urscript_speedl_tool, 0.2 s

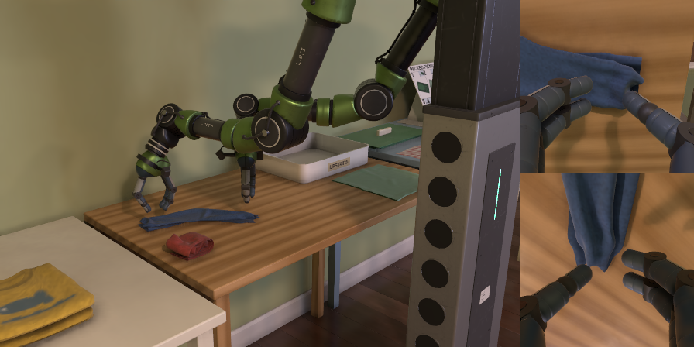R -43 520 1417, 0 100 0, 5 0 100, 27, tips 0 -23 146, 12 21 146, -12 21 146. L -290 528 1362, 0 100 0, -84 0 -54, 27, tips 0 23 145, 12 -21 146, -12 -22 146. Base. Camera 589, 0 31 95, 100 1 0

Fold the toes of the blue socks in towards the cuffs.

speedl(in_tool([-0.121, 0.124, -0.094, 0.00, 0.01, 0.85]), a=5) # right
rq_move(200) # right
set_thumb([0.000, 0.000, 0.000]) # right
set_index([0.000, 0.000, 0.000]) # right
set_middle([0.000, 0.000, 0.000]) # right
speedl(in_tool([0.081, -0.232, -0.024, -0.04, 0.01, 0.88]), a=5) # left
rq_move(201) # left
set_thumb([0.000, 0.000, 0.000]) # left
set_index([0.000, 0.000, 0.000]) # left
set_middle([0.000, 0.000, 0.000]) # left
set_base([0.000, 0.000, 0.00])
